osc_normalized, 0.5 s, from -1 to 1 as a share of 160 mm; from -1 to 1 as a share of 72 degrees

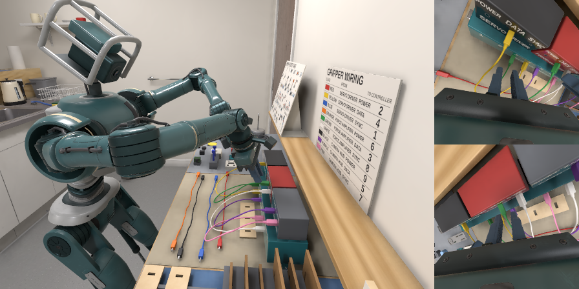R 555 -80 138, 37 22 -90, -23 -92 -31, 18. L 513 59 116, 41 -16 -90, 21 -94 27, 18. Base. Camera 492 -765 506, -9 93 -36, 100 9 -1

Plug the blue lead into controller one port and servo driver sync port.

[-0.234, -0.318, 0.008, -0.046, 0.050, -0.263, 0.68, -0.212, 0.154, 0.133, 0.034, 0.050, 0.269, 0.68, 0.000, 0.000, 0.000]
